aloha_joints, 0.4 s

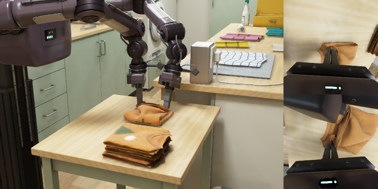R joints 100 -16 -114 77 -70 11 166, 415 128 37, 6 -6 -100, 30 -95 7, 3. L joints 96 37 -115 87 -54 22 -39, 525 126 37, -6 -36 -93, -4 -93 36, 2. Torso joints 706. Base. Camera 914 -1089 494, -36 88 -31, 93 37 -1
[1.682, 0.649, -2.010, 1.517, -0.946, 0.383, -0.689, 0.02, 1.738, -0.284, -1.983, 1.342, -1.215, 0.200, 2.900, 0.03, 0.706, 0.000, 0.000, 0.000]

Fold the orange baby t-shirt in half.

[1.680, 0.643, -2.008, 1.512, -0.946, 0.384, -0.686, 0.00, 1.737, -0.277, -1.983, 1.350, -1.214, 0.197, 2.900, 0.00, 0.706, 0.000, 0.000, 0.000]
